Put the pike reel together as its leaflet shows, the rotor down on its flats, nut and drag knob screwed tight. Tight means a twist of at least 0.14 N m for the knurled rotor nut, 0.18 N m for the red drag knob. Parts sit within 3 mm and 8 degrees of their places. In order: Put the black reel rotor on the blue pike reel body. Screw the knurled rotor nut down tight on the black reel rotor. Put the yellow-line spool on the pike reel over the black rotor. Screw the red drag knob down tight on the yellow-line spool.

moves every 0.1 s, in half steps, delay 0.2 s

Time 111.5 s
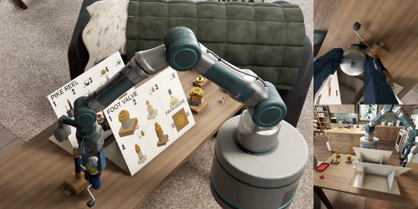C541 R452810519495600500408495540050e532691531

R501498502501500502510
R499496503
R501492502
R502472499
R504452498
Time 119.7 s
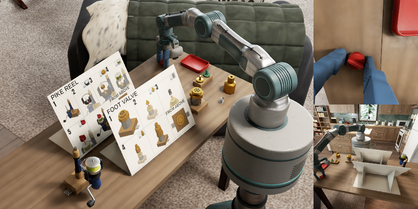C541 R529853731504600493553492416040e572747662

hold
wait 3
R500470496
R501438491
R498402480500492500500
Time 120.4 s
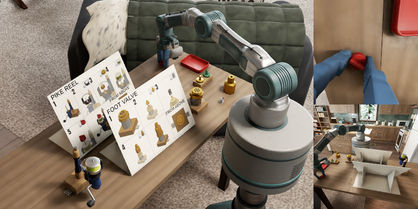C541 R529853731504600493553492416034e572747662

R496388457500482500500
R487386429501474498500
R478394406500470497500
R471410391498466499500
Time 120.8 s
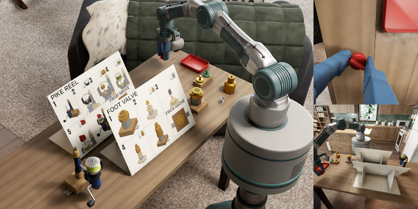C541 R528834726504600494560493420034e572723656

R468420387498464499500
R465428384499464499500
R462432382499462499500
R458440378497460500500
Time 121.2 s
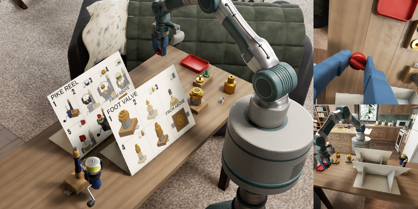C541 R523819708506600496575493434034e570706646

R456444375497458499500
R457446374497458499500
R458446378497456499500
R460448378497456499500
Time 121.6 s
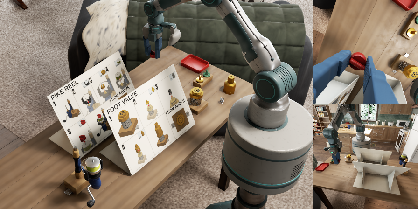C541 R515806684507600497590493456034e569690630

R458450379497454499500
R458452376500454500500
R454452375500452500500
R454454375498452500500
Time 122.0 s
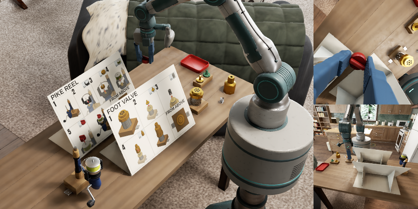C541 R506796660508600499599492486034e568681615

R453456377498454500500
R455460380498454500500
R454460379498452500500
R452464375498452501500
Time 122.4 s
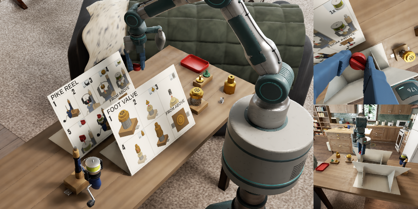C541 R497787635508600502598491519034e567675600

R452470371497454501500
R453478369497454501500
R455482370497454501500
R457484368499456502500
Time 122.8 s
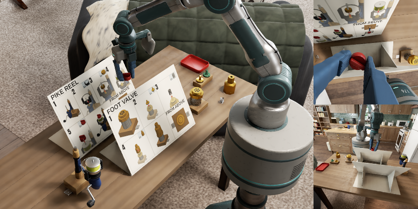C541 R486780606507600505584491553034e565674586

R460486369500458500500
R460490371499458501500
R461500373497458500500
R462506373498460501500
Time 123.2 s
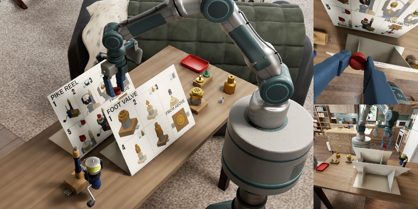C541 R477778583506600507567491574034e561676577

R462512370498462501500
R462518368498464501500
R464526369498466501500
R465536372498468501500
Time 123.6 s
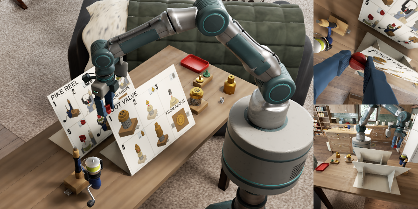C541 R468779553504600508540491591034e553685562

R468546380499470503500
R475558401499474502500
R482564428498478502500
R490560463
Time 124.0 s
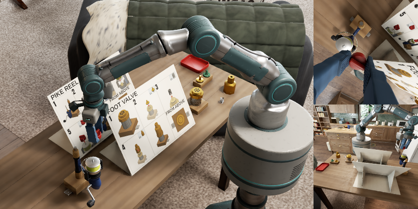C541 R461786531503600509521491597034e547695552

R496548486
R500526500498500500500
hold
hold
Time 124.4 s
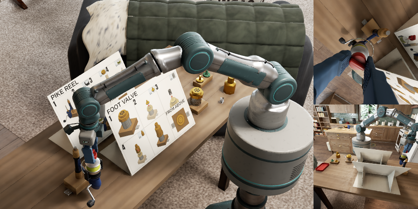C541 R458799520501600509511491599034e543704546

R504496502500500502500
hold
hold
hold
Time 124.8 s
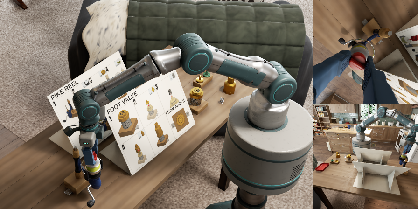C541 R458800521501600508511492599034e542704546

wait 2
R502500502500500498500
R502502504
R502508504
R504510502
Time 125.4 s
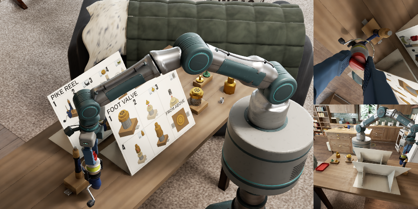C541 R458800521502600508511492599034e542704546

R506510499
R504510500
R506512499
R506518499
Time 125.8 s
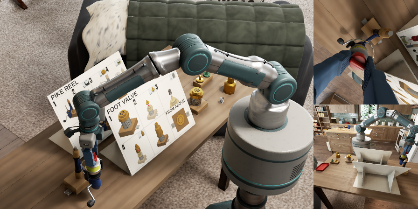C541 R458802521502600508511492599034e542705546

R502498500
R504498500
hold
hold
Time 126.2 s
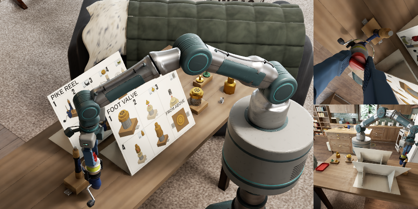C541 R458802521502600508511492599034e542705546

hold
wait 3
R506496501
hold
hold
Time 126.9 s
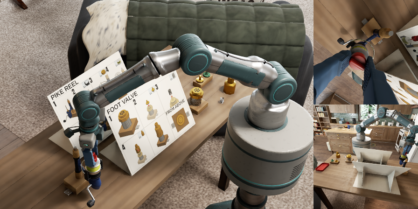C541 R458802521502600508511492599034e542705546

R504502502
R504506500
R504510500
R502510500
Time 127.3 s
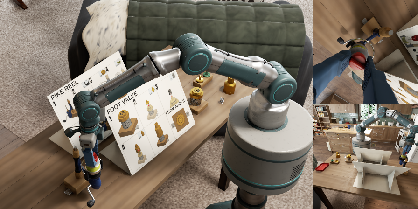C541 R458802521502600508511492599034e542705546

R502506500
R504496500
hold
hold
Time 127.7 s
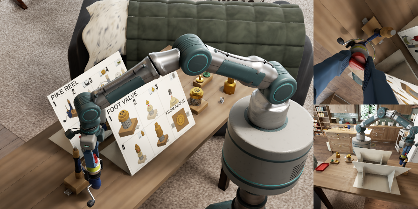C541 R459804521502600508511492599034e541706546

R502496502
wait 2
R510498499502550500500
R515498494502600500500
R518498490502626500500
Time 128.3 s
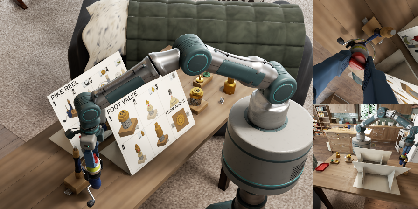C541 R459804521502600507511492599034e542705546

R516496488502628499500
R513496485502630499500
R508496484501630498500
R505496482499628497500
